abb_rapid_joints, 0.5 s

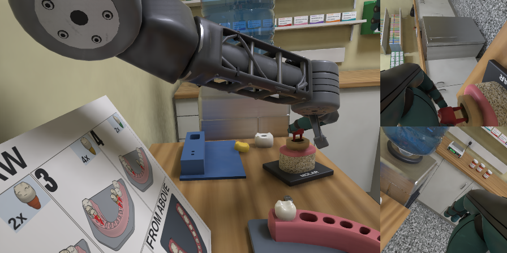R joints 30 19 -26 105 13 -90 29, 590 -160 344, 0 0 -100, 100 0 0, 96, tips 15 -12 123, 21 106 124, 4 106 125, -13 107 122. L joints 37 22 -80 79 -27 -37 20, 583 26 121, 75 29 -59, -38 93 -2, 14, tips 15 -27 124, 15 -67 126, 6 -45 64, -10 -42 57. Torso joints 577. Base. Camera -13 237 323, 95 9 -29, 7 -99 -8
T_ROB_R: MoveAbsJ [30.1,18.6,-26.1,105.0,13.4,-90.3,29.0], vmax, fine, tool0;
T_ROB_R: g_MoveTo 96.0;
T_ROB_R: Set_thumb [14.9,-12.0,123.1];
T_ROB_R: Set_index [21.1,105.6,124.2];
T_ROB_R: Set_middle [3.9,106.3,125.3];
T_ROB_R: Set_ring [-12.6,106.7,121.6];
T_ROB_L: MoveAbsJ [36.8,22.3,-80.1,79.4,-26.6,-37.1,20.4], vmax, fine, tool0;
T_ROB_L: g_MoveTo 13.8;
T_ROB_L: Set_thumb [14.5,-26.9,124.5];
T_ROB_L: Set_index [15.5,-66.7,125.5];
T_ROB_L: Set_middle [6.4,-44.7,64.3];
T_ROB_L: Set_ring [-9.8,-42.1,57.3];
Set_torso [577.3];
Set_base [0.0,0.0,0.0];

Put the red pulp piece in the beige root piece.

T_ROB_L: MoveAbsJ [35.8,21.1,-79.6,76.8,-28.8,-35.8,21.8], vmax, fine, tool0;
T_ROB_L: g_MoveTo 0.0;
T_ROB_L: Set_thumb [14.8,-33.7,123.2];
T_ROB_L: Set_index [16.2,-60.0,124.1];
T_ROB_L: Set_middle [6.4,-44.8,64.3];
T_ROB_L: Set_ring [-9.8,-42.1,57.2];
